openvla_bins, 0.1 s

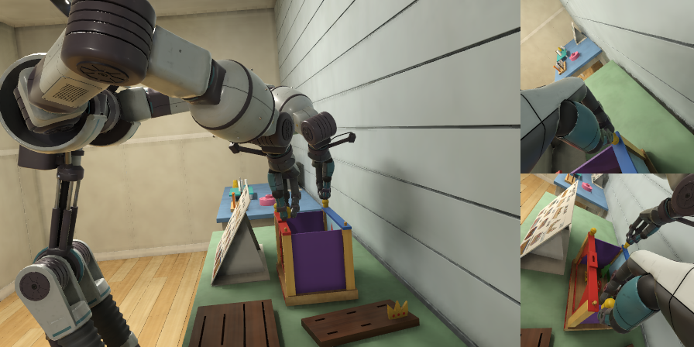R 68 101 1094, 9 99 12, 37 -14 92, 9, tips 22 42 153, 30 73 154, 6 70 154. L 221 67 1386, 9 99 12, -4 12 -99, 0, tips 19 -53 152, 27 -64 154, 6 -61 153. Base. Camera 1252, -9 -99 -11

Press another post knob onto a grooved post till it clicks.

128 128 128 128 128 128 0 128 128 128 128 128 128 128 128 128 128 129 128 128 128 128 1 128 128 128 128 128 128 128 128 128 128 128 128
